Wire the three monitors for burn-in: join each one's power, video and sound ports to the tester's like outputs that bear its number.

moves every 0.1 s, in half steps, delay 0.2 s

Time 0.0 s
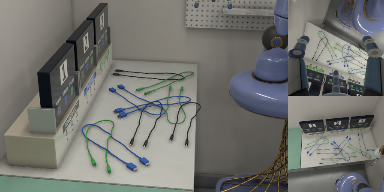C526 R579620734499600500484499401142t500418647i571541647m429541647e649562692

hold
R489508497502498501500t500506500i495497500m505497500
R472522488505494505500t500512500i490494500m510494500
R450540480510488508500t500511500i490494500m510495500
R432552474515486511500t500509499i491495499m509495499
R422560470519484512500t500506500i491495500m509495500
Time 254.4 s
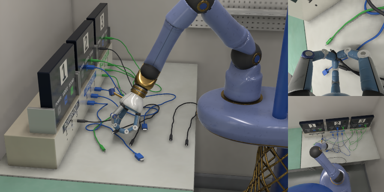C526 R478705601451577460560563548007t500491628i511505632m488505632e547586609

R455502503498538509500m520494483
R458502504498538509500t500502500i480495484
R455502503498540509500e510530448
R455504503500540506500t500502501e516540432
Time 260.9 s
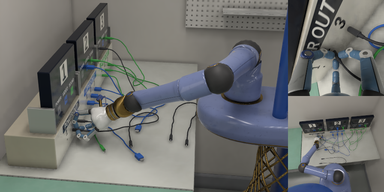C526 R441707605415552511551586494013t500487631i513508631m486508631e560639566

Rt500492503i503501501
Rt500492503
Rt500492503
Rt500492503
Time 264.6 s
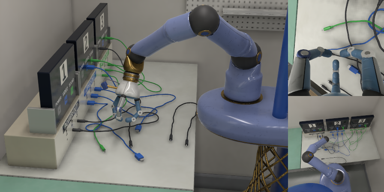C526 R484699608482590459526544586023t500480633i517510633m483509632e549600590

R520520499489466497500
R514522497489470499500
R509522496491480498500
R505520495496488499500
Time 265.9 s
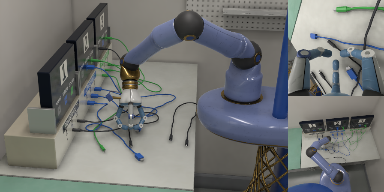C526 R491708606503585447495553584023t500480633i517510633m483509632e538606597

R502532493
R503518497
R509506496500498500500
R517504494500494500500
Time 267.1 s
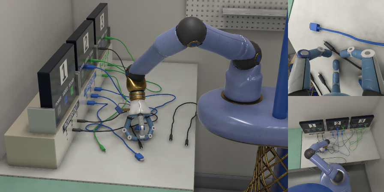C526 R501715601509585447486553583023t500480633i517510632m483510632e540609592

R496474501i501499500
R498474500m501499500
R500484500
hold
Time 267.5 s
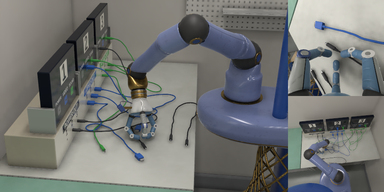C526 R502711600511585448484553583025t500480633i517511633m482511633e543605592

hold
R500500500
R500500498500498500500
R500500490500492500500
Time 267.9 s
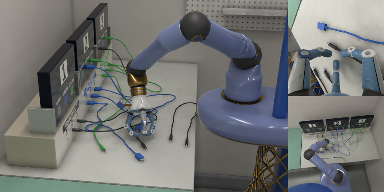C526 R502710600511584448484554583024t500480633i517510632m483510633e543605592

R501502479500486500500
R501506473500480502500e503514487
R500510473499480502500e501518485
R501522479498486500500
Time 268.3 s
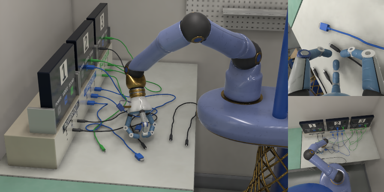C526 R503711596515585449476553581024t500480633i517510632m483510633e543606590

R502530485500492500500
R502526491
R503518495
R503514497
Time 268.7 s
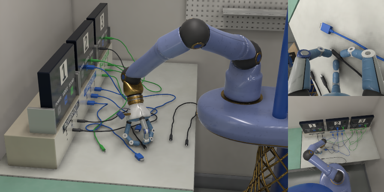C526 R503715593519585450470553579023t500480633i517509632m483509632e542610589

R503512495m499503501
Ri500503502
Rm499505502
Rt500503500i498502502m502502502
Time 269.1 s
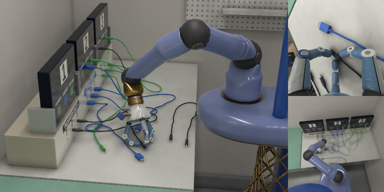C526 R503716593518585451470552580022t500480633i517508631m483507631e542610589

Rt500505500i493498502m503501502
Rt500505500i496500501m504500501
Rt500500499i495500501m504500501
Rt500499500i496500500m504500501
Ri498501501m504500501
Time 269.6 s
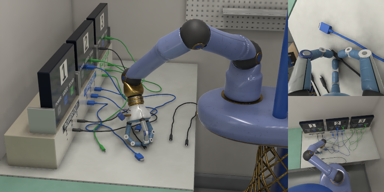C526 R503716593518585451470553579015t500484632i513506632m486506632e542610588

Rt500503499i495500498m504501498
hold
Rt500504498i495500497m504501498
R503504497t500504499i496500498
R503496497
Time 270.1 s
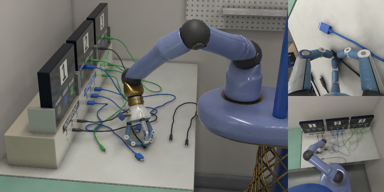C526 R503716593518585450470553579012t500484631i512505632m488504631e542610589

R504486499i495499497m505500498
R502476500i494497496m506498496
R500466500t500502499i493498496m507498496
R500466500i492498496e513482501
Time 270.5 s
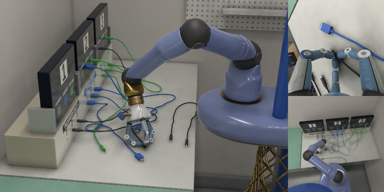C526 R503714593519585450470553579010t500487631i512505632m488505632e543608589

R500478502t500502499i491497495m508498495
Rt500502499i491497494m509497494
Rt500502499i490497493m510497494
Rt500502499i489496493m511497493
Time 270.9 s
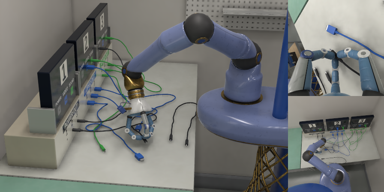C526 R504709593518585450470553579009t500488630i512505632m488504632e545605589

R499498502t500502499i489496492m511497492
R494486510t500502499i488496491m512497491
R493472520500502500500t500503499i487496491m513496491
R495466530498512499500i487495490m514496490
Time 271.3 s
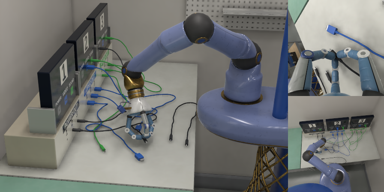C526 R503708593519585450470553579008t500489629i511504632m488504632e545605589

R501464537496524499500i486495489m514496489
R507464546496532499500i485495488m515495488e509468518
R515466552496536499500t500503500i484494488m516495488
R516468556496538499500i483494487m517495487
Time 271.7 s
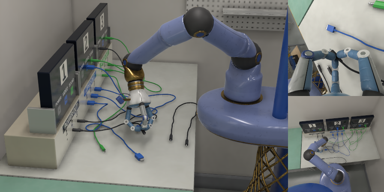C526 R502702598514584447477555581007t500490628i511504632m488504632e546600593

R512468557496540499500t500503499i483494486m517494486
R510468557495538497500i482494485m518494485e509472527
R508470558496536499500t500504499i481493484e506476525
R504468557496538499500i481493483m519493484e507474527
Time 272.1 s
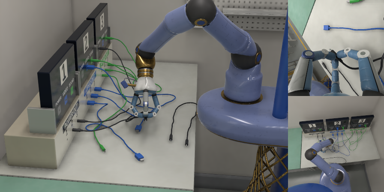C526 R505694611496581442504558581007t500491628i511504632m488504632e548591600

R498468558496538501500e507474527
R494470559496538501500m519494484e505480528
R488472559494538501500t500503500e504484526
R483472556494538501500i481494484e503486522
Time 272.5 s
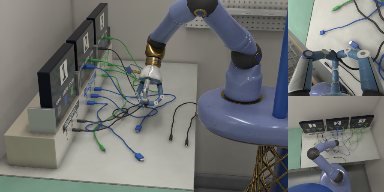C526 R505688622482579442523561576007t500491628i511505632m488504632e549587605

R478474553496538501500
R471476550497538503500
R467480549497538503500
R460480545497538505500
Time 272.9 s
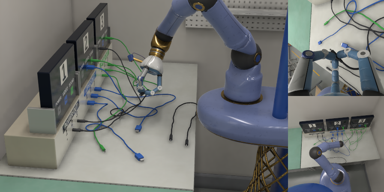C526 R501682634465577446543564564007t500491628i511505632m488505632e550584610

R454482540497538505500t500502501e501500496
R451484537499540504500e500504490
R451486535499540504500e501506487
R448490530497538505500e499510486
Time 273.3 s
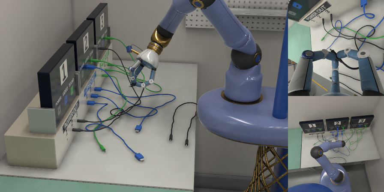C526 R492677644450575456557567548007t500491628i511505632m488505632e550583612

R443496527499538504500e495514481
R439500521500540506500t500501501i481494483m519495484e494516477
R441502519500540506500e495520472
R440502517500540506500e497522470
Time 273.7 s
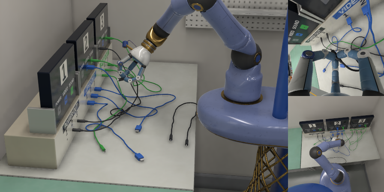C526 R480675652438573471566569529007t500491629i511505632m488505632e549585609

R439500513501540506500e498524467
R439498511501538506500e498526466
R440500509501538506500t500500502i481495483m520495483
R444500506501532506500
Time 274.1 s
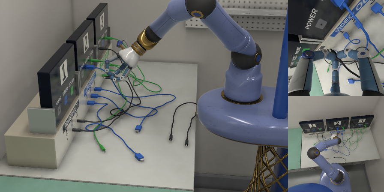C526 R466675657429570492569572506007t500491629i511505632m488505632e548591602

R451500504501524504500i481495484
R462500505500514502500m519496484
R472500503502506501500
R484498502
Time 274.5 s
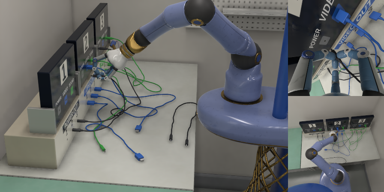C526 R455675659427568506567574493007t500490629i511505632m488505632e546594599

Rt500500502
hold
hold
R492498500501498504500
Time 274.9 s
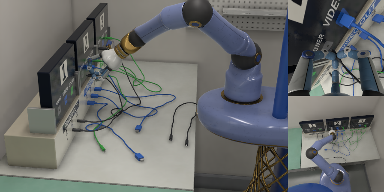C526 R451675659426567509567574492007t500490629i511505632m488505632e545595599

R484498502502496508500t500499502
R482498502
R488498501499498502500
R492498500
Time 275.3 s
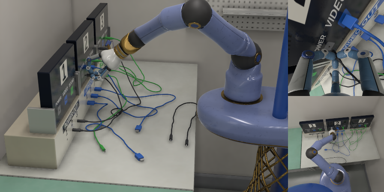C526 R450675659425565509565576493007t500490630i511505632m488505632e544596599

R492500502t500501501
R494500500i481495484
R496500499t500502500
Ri481495483
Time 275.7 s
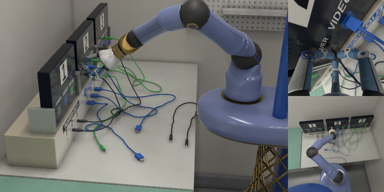C526 R448675660424564508564577493008t500489631i511505632m488505632e543597600

hold
R496500499500500502500t500503500i479493481m522494481
R494500500502500508500t500504499i478492480m523494480
R490500500501500514500
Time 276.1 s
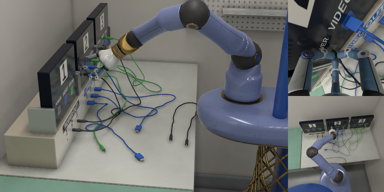C526 R447675660424564508564577493008t500489631i511505632m488505632e543597600

R487502499502500516500i478493480m522494480
R484500500502500518500
R482500500501498514500
R482500502502498510500m522493481
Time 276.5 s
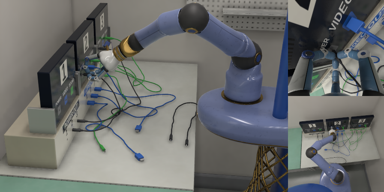C526 R447675660419558509558581494008t500490630i511506632m488506632e542600598

R486498501
Ri479491481
Rm522493482
hold
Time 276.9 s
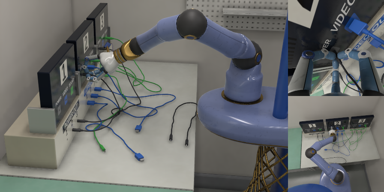C526 R445674660415552509552585495008t500490630i511507631m488506631e540604596

R489500499
R496500499
R503500497
Re502504493
Rm522494481
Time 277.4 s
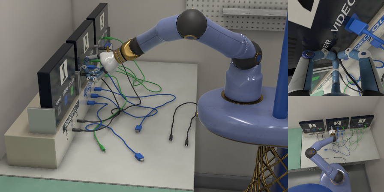C526 R445674660415552509552585495008t500490630i511507631m488506631e540604596

hold
hold
Rt500502500i488496492m512496492
Rt500501500i499500500m501500500
Rt500499500i501500500m499500500
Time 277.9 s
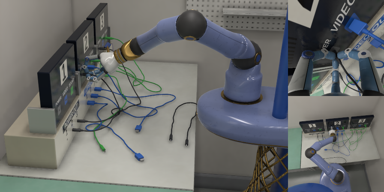C526 R445674660415552509552586495008t500490631i511506631m489506631e540605595

Rt500498500i501501500m499501500
R500500500t500496500i501502500m498502500
Rt500496500i501502500m498502500
Rt500491501i507506500m493505501
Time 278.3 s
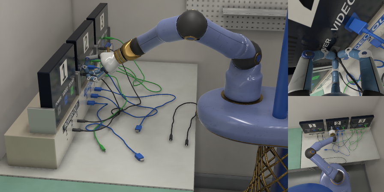C526 R446674660415552509552586495010t500489631i513506632m487505631e541605595

Rt500491501i508506500
Rt500493501i506504500
Rt500495501i502501500
Rt500496502i500499501m499501500
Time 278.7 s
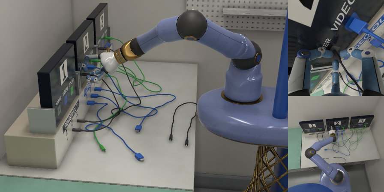C526 R446674660415552509552586496024t500481631i518511632m482509632e541605595

Rt500496502i499499501
Rt500496502
Rt500495502
Rt500495503
hold
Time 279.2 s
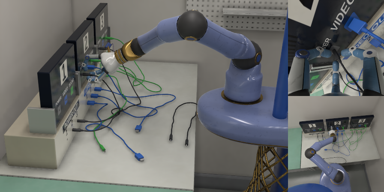C526 R446674660415551509551586496029t500479631i520511633m480511632e541605595

Rt500495503
R502492500t500499501i499500500m501500500
R512482499t500504499i494497497m505497498
R526474498501498496500t500509495i489494493m511494493
R540470496506496492500t500513492i485491489m516491489
R545474491512490489500t500498502i503501503m498501503e537464493
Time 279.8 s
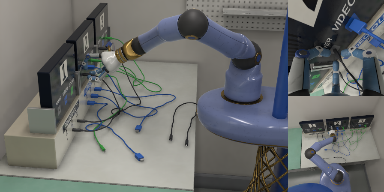C526 R447673660415551509551586496027t500478633i518511632m481511632e542603595

R541484484518484483500m493504506e537470491
R533494473521480478500t500493505e535476491
R524504465521478478500
R517510459521476478500
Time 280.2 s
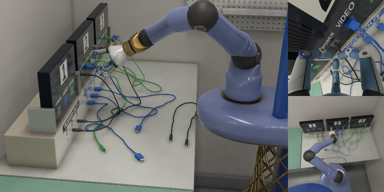C526 R456668657418557508558581507016t500482631i514507631m487507631e550596593

R508514457521476478500
R505516455519476479500
R503518456517476479500
R503518456517474479500e504510484
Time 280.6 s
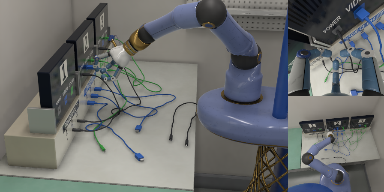C526 R460670648429570504567567532024t500480633i517509633m483510632e556593590

R501518454518472481500
R501518454516472482500
R502516456516472480500
R502516456514470480500
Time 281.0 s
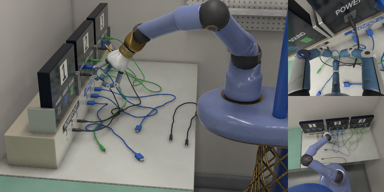C526 R461674639438578502568553551024t500480633i517510633m483510632e557595588

R502516456512468481500
R502516458512470483500e492518492
R502518456512470483500e491520490
R501518454510468483500e488518495
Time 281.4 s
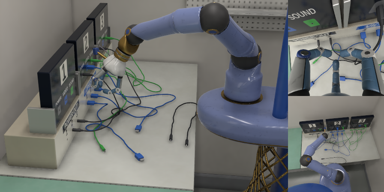C526 R462678629451587498560536572024t500480633i517510633m483510632e556598586

R500518459508468484500e485514499
R500516459506468484500e484514502
R500516459506466484500
R502518456504466484500
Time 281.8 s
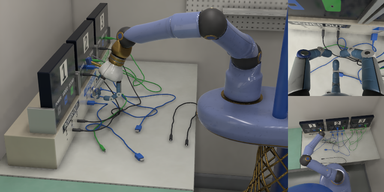C526 R462682620462592495547524585024t500480633i517510633m483510632e554601585

R502518456504466484500
R503518454502466483500
R502516456502466483500
R502518458501466485500
